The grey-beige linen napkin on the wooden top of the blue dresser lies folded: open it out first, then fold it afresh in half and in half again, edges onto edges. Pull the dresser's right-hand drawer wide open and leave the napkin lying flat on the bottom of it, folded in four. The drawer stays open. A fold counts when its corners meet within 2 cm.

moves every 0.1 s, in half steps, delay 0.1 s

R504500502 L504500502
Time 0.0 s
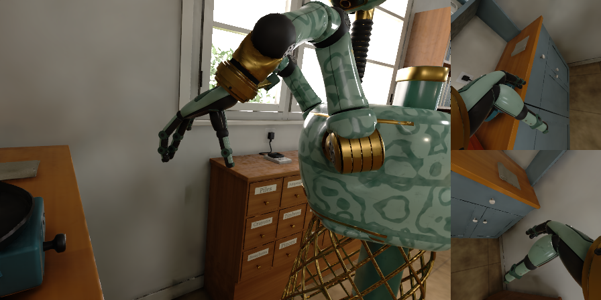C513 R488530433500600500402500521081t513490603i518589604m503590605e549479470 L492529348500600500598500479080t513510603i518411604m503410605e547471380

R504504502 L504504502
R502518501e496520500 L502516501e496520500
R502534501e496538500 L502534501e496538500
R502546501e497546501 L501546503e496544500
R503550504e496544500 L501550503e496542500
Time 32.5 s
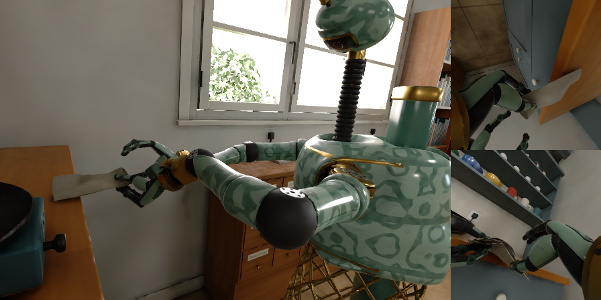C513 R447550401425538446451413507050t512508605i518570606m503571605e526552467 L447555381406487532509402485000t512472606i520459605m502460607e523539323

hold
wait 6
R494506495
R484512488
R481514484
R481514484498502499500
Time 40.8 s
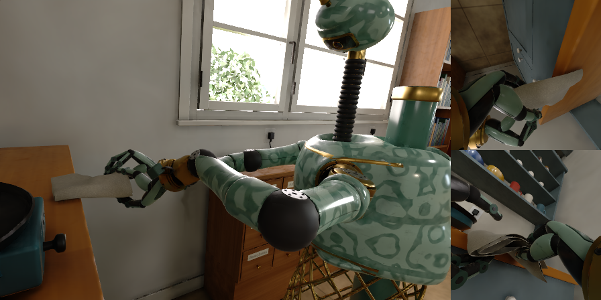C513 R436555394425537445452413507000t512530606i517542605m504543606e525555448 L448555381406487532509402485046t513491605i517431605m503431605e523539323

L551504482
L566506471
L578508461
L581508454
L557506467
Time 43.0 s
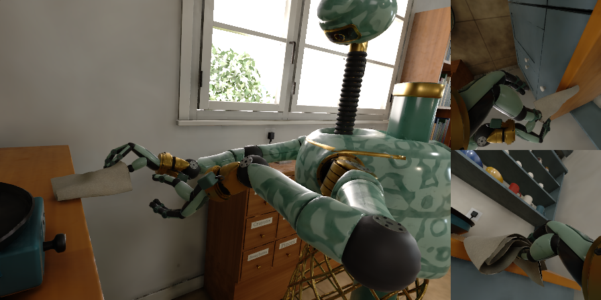C513 R437549394425537445452413507000t512530606i517542605m504543606e525550448 L470552369406487532509402485046t513491605i517431605m503431605e544539310

R508450502e498456499 L504452502e497460501
R508460502e502464496 L501462503e497464501
R507464503e502468496 L501466503e497466501
R507466503e502468496 L504466502e497466501
R509464504e502466496 L504466502e500466500
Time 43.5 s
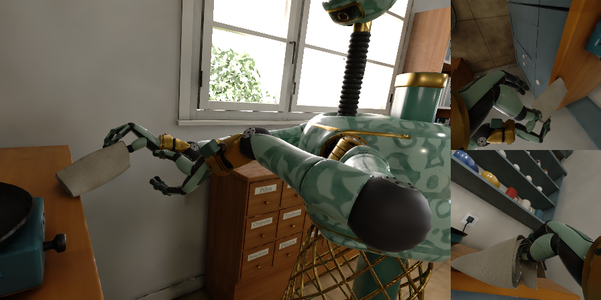C513 R436537394425537445451413507000t512530606i517542605m504543606e525539448 L470540369406487532509402485046t513491605i517431605m503431605e543528310

R510460502e502462496 L504462502e497464501
R508460502e501462494 L504462502e497462501
R507460503e501464494 L504462502e497462501
R509462504e502464496 L502462501e497464501
R509464504e502464496 L502464501e497464501
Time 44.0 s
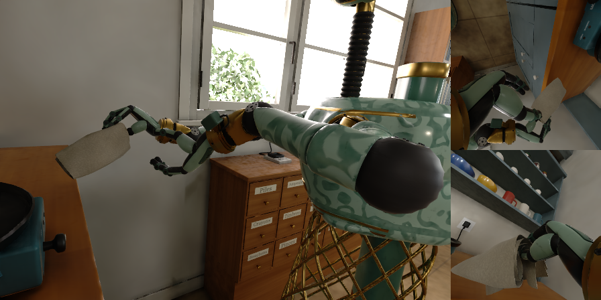C513 R436527394425537445452413507000t512530606i517542605m504543606e525529448 L470530369406487532509402485046t513491605i517431605m503431605e544518310

R507462503e501462494 L503464504e497462501
R508458502e501462494 L503462504e497462501
R510460502e500464496 L504462502e497464501
R509464504e500464496 L504464502e497464501
R509462504e501462494 L504464502e497464501
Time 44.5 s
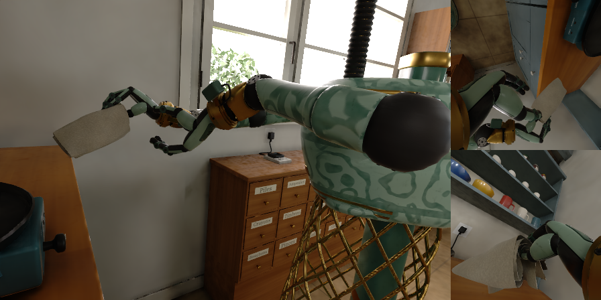C513 R436517394425537445451413507000t512530606i517542605m504543606e525518449 L470520369406487532509402485046t513491605i517431605m503431605e544508310

R510460502e501462494 L504462502e497462501
R510458502e501462494 L504460502e497460501
R507458503e502460492 L504460502e497460501
R507460503e501460494 L504462502e497462501
R510460502e500462496 L502462501e497464501
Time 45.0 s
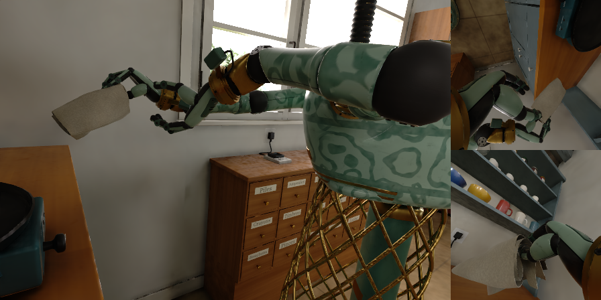C513 R436506394425537445452413507000t512530606i517542605m504543606e525508449 L470509369406487532509401485046t513491605i517431605m503431605e544497310

R510462502e500466496 L501464503e497464501
R509468504e502468492 L503470504e497464501
R509478504e502474490 L504478502e500468500
Re502486492 L504490502
hold
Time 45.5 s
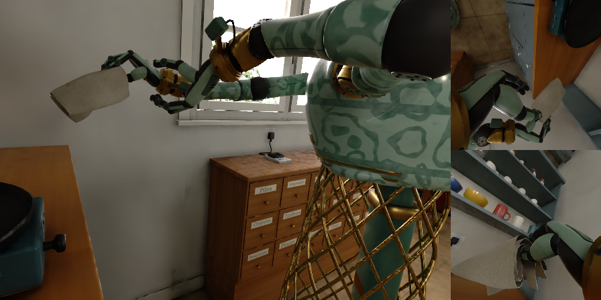C513 R436498394425537445452413507000t512530606i517542605m504543606e525499448 L470500369406487532509402485046t513491605i517431605m503431605e544487310

hold
hold
hold
hold
hold
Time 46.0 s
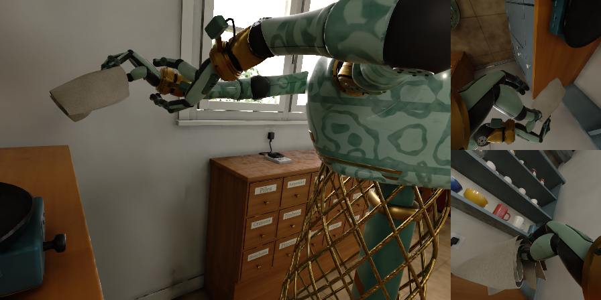C513 R436498394425537445451413507000t512530606i517542605m504543606e525498448 L470500369406487532509402485046t513491605i517431605m503431605e544487310

hold
hold
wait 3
R513496539511506496500
R514498573521510492500
R516502589525508490500
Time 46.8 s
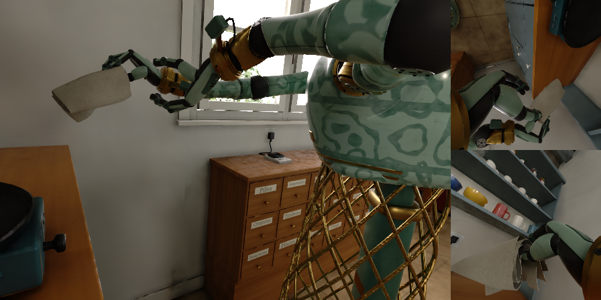C513 R437498397424540448451413505000t512530606i517542605m504543606e525498453 L470500369406487532509402485046t513491605i517431605m503431605e544487310

R514504593526510488500
R515504591528512487500
R514504588528512487500
R510504587526510488500
R510506587526510488500
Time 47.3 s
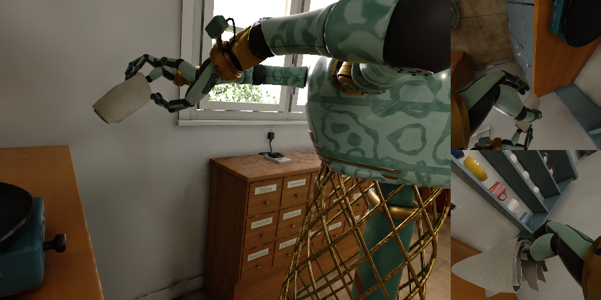C513 R440499423426559469441420490000t512530606i517542605m504543606e528485476 L470500370406487532509402485046t513491605i517431605m503431605e544487310

R520508589518516486500
R532512588507522486500e527474541
R537514586501524487500
R537514586501524487500
R535514585501526487500 L490502507506494492500
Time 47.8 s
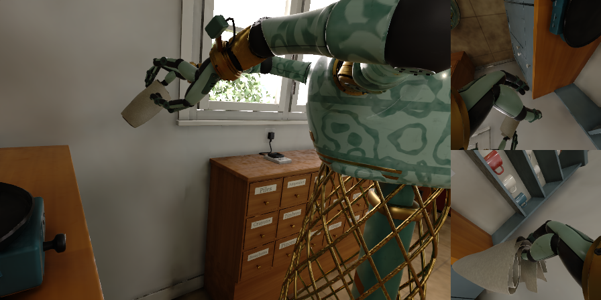C513 R446503447431571489430430491000t512530606i517542605m504543606e536476488 L470500369406487532509402485046t513491605i517431605m503431605e544487310

R534514582500526487500 L473508510513488482500
R534514584500524487500 L466510515517486477500
R534514584501524487500e531494528 L467510520519486478500e448492526
R535514585501524487500e530496525 L471508524517486477500
R537514586500526487500e530494521 L476508528517486477500
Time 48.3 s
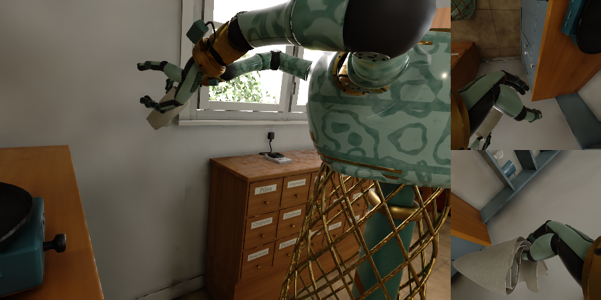C513 R455507471439579505421439508000t512530606i517542605m504543606e546471498 L463503372402498522496404473046t513491605i517431605m503431605e535484314

R546516577499524488500e534498522 L478506532519484478500
R557518566499522493500e540506528 L482506534519484478500
R563518565498520495500e546514530 L486508535517486477500
R563518563498520495500 L488508539517486477500
R562520562499522493500 L489508541517486477500
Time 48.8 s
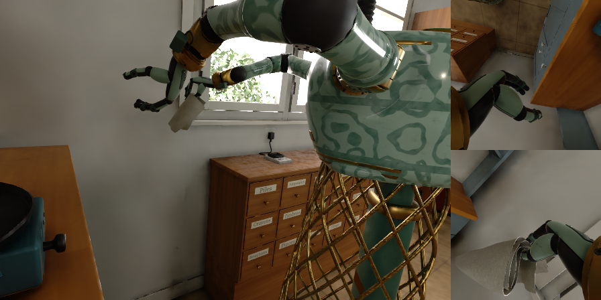C513 R469512492449584515420446526000t512530606i517542605m504543606e558472506 L456506381402518509480413455046t513491605i517431605m503431605e523481323

R559520563499522493500 L493508543517486477500
R559520563498520495500 L497508545517486477500
R562520562498520495500 L500508547515486476500
R563518563498520495500 L506508549515486476500
R562518560496520494500 L509508553515486476500
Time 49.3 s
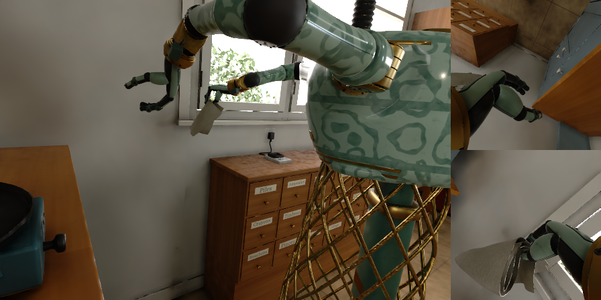C513 R486518510457587523424451543000t512530606i517542605m504543606e574478512 L454509393408540500468428439046t513491605i517431605m503431605e514479335

R562520560497522492500 L511510552516486475500
R560518561499522493500 L512510550516486475500
R564516552500518496500 L516508551515488476500
R572516545499516497500 L519508553515488474500
R576516540497516496500 L524506553513486473500
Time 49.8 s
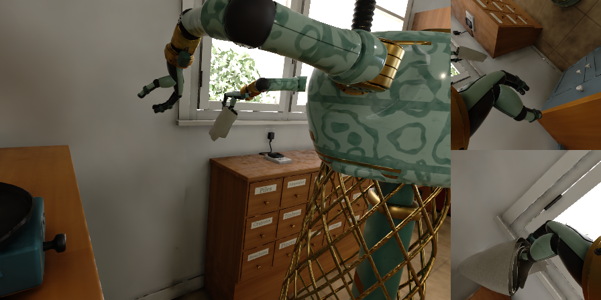C513 R503523528466590528431457558000t512530606i517542605m504543606e590490512 L457512408421561496462446425046t513491605i517431605m503431605e508478348

R574516539497516496500 L527506555513488473500
R574516539499514497500e549530476 L530506554513488473500
R574516539499514497500e548524474 L533506553513488473500
R573516538497516496500 L535506554511488472500
R573516538497516496500 L537506553511488472500
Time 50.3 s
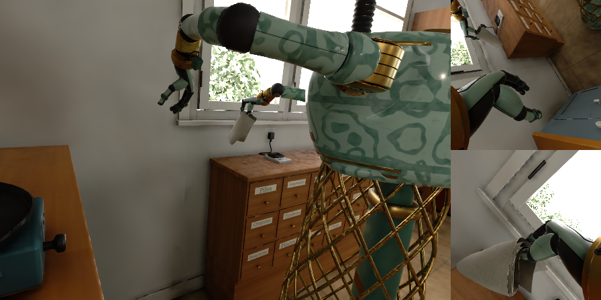C513 R524528540473592530439460568000t512530606i517542605m504543606e607503505 L465515424441581495460466415046t513491605i517431605m503431605e506478361

R574516539499514497500 L542504553511488472500
R574516539499514497500 L543504553509490471500
R569518532497512496500 L547502551507490470500
R562520523499510497500 L548500549506490472500
R559520516498510499500e519508478 L550500550507490470500
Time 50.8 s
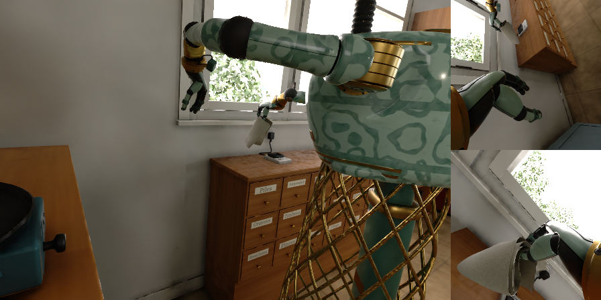C513 R544534551479593530447463576000t512530606i517542605m504543606e617506497 L477516440467594497464484408046t513491605i517431605m503431605e506479374

R559520516496508498500e516506481 L551500546505490469500
R559522516497508496500 L554500545504490469500
R556522517499508497500 L555498543503492470500
R539514512e512488493 L538498527502494481500
R515504500500502500500 L514500507503498493500
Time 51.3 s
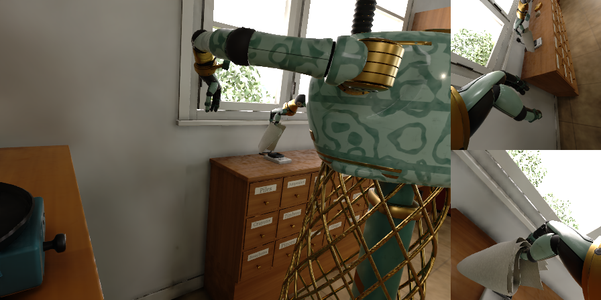C513 R560540556483594530453466581000t512530606i517542605m504543606e623507490 L492516454496600498470497405046t513491605i517431605m503431605e509481386

hold
L501500494
hold
hold
L506500496
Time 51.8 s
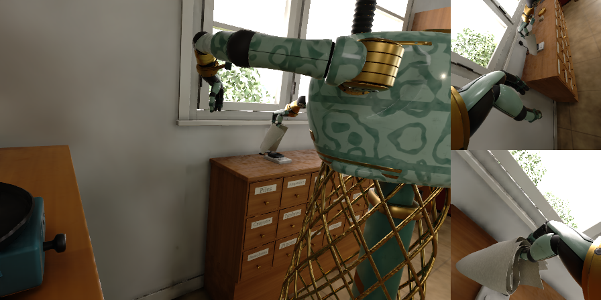C513 R562541556483594530453466581000t512530606i517542605m504543606e624506490 L493516456500600500471500404046t513491605i517431605m503431605e509481387

R502500496 L505500494
hold
R500498496
R500498496
L504500495
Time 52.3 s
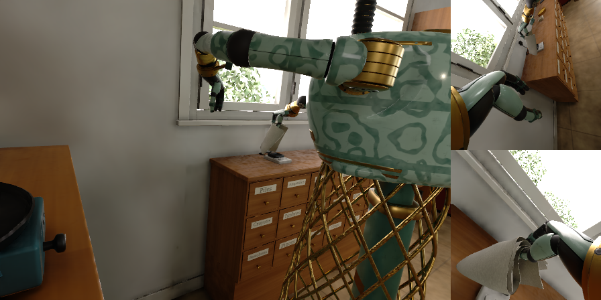C513 R562541556483594530453466582000t512530606i517542605m504543606e624506490 L494516455500600500471500404046t513491605i517431605m503431605e509481386

hold
hold
hold
hold
hold
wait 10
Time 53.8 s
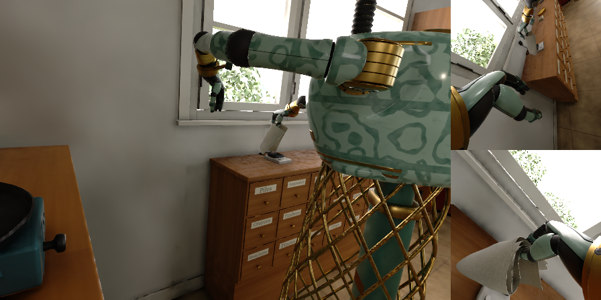C513 R562541556483594530453466582000t512530606i517542605m504543606e624506490 L494516455500600500471500404046t513491605i517431605m503431605e509481386

hold
hold
hold
hold
hold
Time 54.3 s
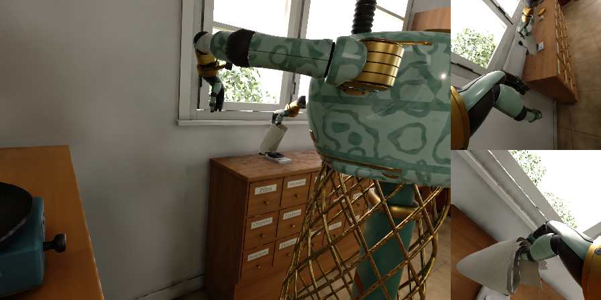C513 R562541556483594530453466582000t512530606i517542605m504543606e624506490 L494516455500600500471500404046t513491605i517431605m503431605e509481386

hold
hold
hold
hold
hold
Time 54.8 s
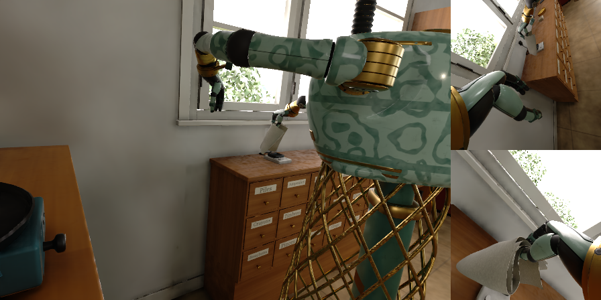C513 R562541556483594530453466582000t512530606i517542605m504543606e624506490 L494516455500600500471500404046t513491605i517431605m503431605e509481386

hold
hold
hold
hold
hold
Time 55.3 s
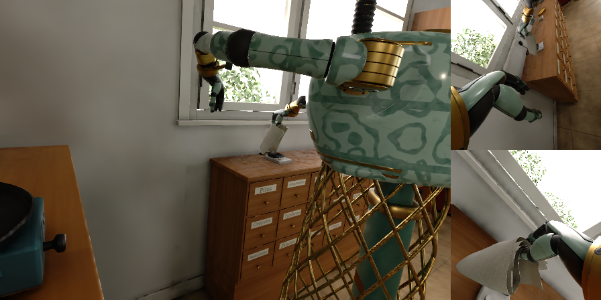C513 R562541556483594530453466582000t512530606i517542605m504543606e624506490 L494516455500600500471500404046t513491605i517431605m503431605e509481386

hold
hold
hold
hold
hold
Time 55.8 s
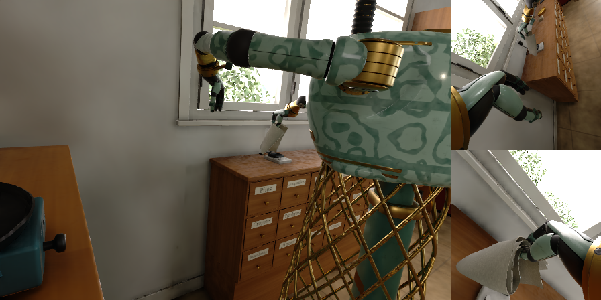C513 R562541556483594530453466582000t512530606i517542605m504543606e624506490 L494516455500600500471500404046t513491605i517431605m503431605e509481386

hold
hold
hold
hold
hold
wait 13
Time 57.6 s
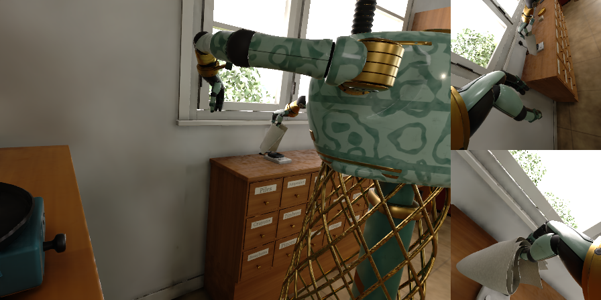C513 R562541556483594530453466582000t512530606i517542605m504543606e624506490 L494516455500600500471500404046t513491605i517431605m503431605e509481386

hold
hold
hold
hold
hold
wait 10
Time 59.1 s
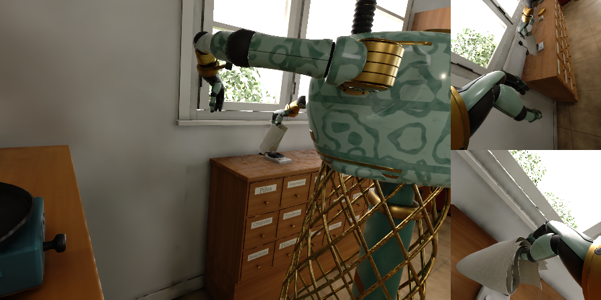C513 R562541556483594530453466582000t512530606i517542605m504543606e624506490 L494516455500600500471500404046t513491605i517431605m503431605e509481386

hold
hold
hold
hold
hold
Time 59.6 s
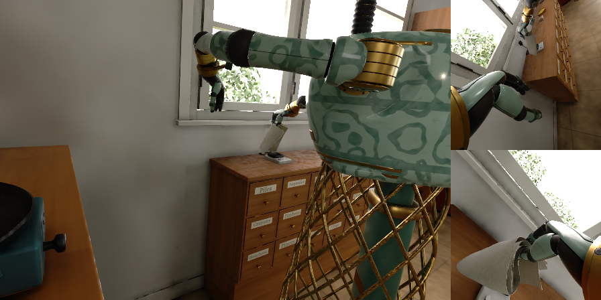C513 R562541556483594530453466582000t512530606i517542605m504543606e624506490 L494516455500600500471500404046t513491605i517431605m503431605e509481386

hold
hold
hold
hold
hold
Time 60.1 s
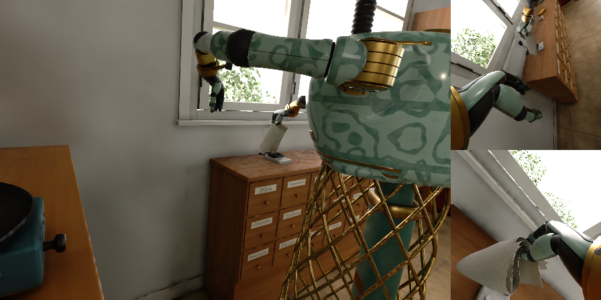C513 R562541556483594530453466582000t512530606i517542605m504543606e624506490 L494516455500600500471500404046t513491605i517431605m503431605e509481386

hold
hold
hold
hold
hold
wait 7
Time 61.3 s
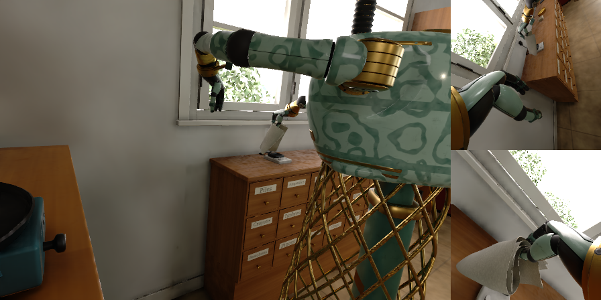C513 R562541556483594530453466582000t512530606i517542605m504543606e624506490 L494516455500600500471500404046t513491605i517431605m503431605e509481386

hold
hold
hold
hold
hold
hold
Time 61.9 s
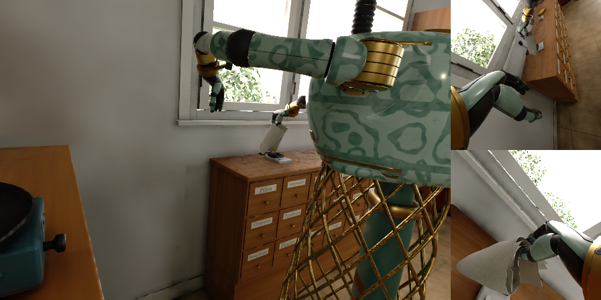C513 R562541556483594530453466582000t512530606i517542605m504543606e624506490 L494516455500600500471500404046t513491605i517431605m503431605e509481386

hold
hold
hold
hold
hold
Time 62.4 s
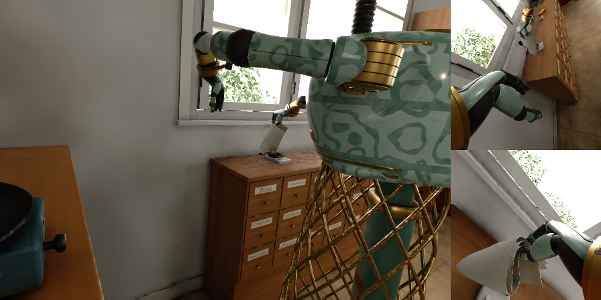C513 R562541556483594530453466582000t512530606i517542605m504543606e624506490 L494516455500600500471500404046t513491605i517431605m503431605e509481386

hold
hold
hold
hold
hold
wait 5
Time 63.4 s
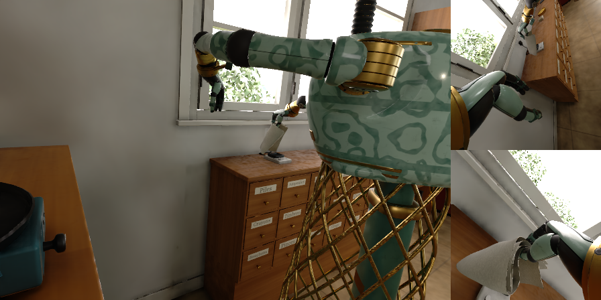C513 R562541556483594530453466582000t512530606i517542605m504543606e624506490 L494516455500600500471500404046t513491605i517431605m503431605e509481386

hold
hold
hold
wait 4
R491502481496514500500
R482502463492528498500
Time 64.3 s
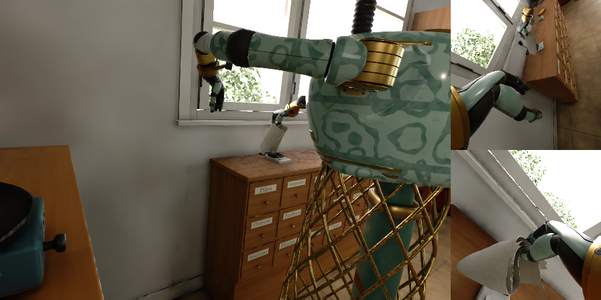C513 R562541556483594530453466582000t512530606i517542605m504543606e624506490 L494516455500600500471500404046t513491605i517431605m503431605e509481386

R477500459492532498500
R477500460494534499500
R477500460493534501500
R479500459491532500500e457512531
R479502459491532500500
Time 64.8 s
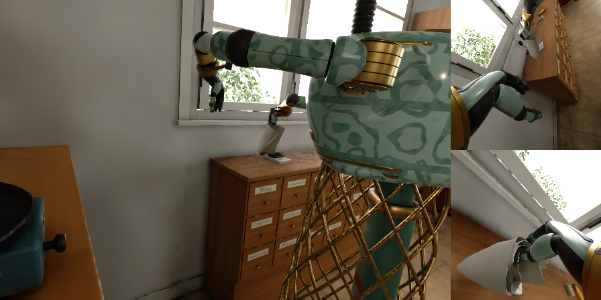C513 R555541546492596527480472594000t511530606i517542605m504543606e617512494 L494516455500600500471500404046t513491605i517431605m503431605e509481386

R478502461491534500500
R478502461490534498500
R479502459490532498500
R479502459491532500500
R478500461491530500500e436458538
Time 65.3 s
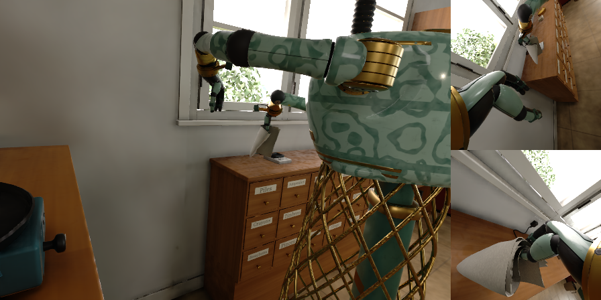C513 R549542535500598520511480597000t511530606i517542605m504543606e603510504 L494516455499600500471500404046t513491605i517431605m503431605e509481386

R482500467494522499500e445446534
R492500479496518500500e460440525
R500496491496514500500e465406523
R501494494496512500500e445362514
R498500481495516502500e418360495
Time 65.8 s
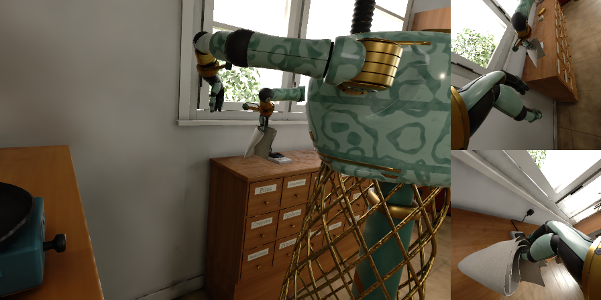C513 R545543529504599515531484594000t511530606i517542605m504543606e589493512 L494516455500600500471500404046t513491605i517431605m503431605e509481386

R492506470492524503500e426414488
R490508469490530507500
R490510473490532507500
R494510475490532507500
R494512475492530507500
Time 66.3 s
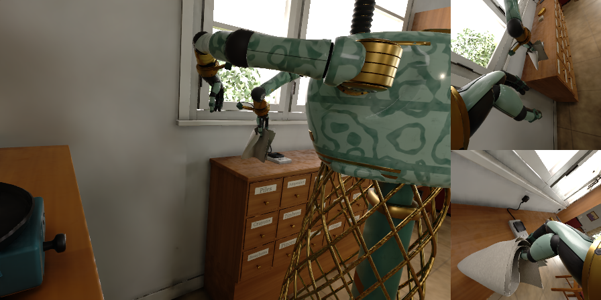C513 R542545523504600508553491584000t511530606i517542605m504543606e574474511 L493516455500600500471500404046t513491605i517431605m503431605e509481386

R494510475492530507500
R493510472492532507500
R492510474492532507500
R494510475492530507500
R497512479492526507500
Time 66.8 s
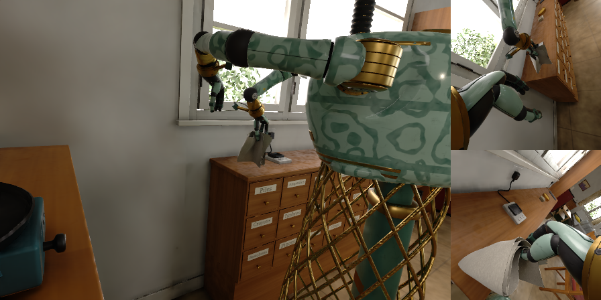C513 R539548516498600500576501565000t511530606i517542605m504543606e567474510 L494516455500600500471500404046t513491605i517431605m503431605e509481386

R506516492491516509500
R516520503490506513500
R521522508489500515500
R520524509490498517500
R520524509491500515500
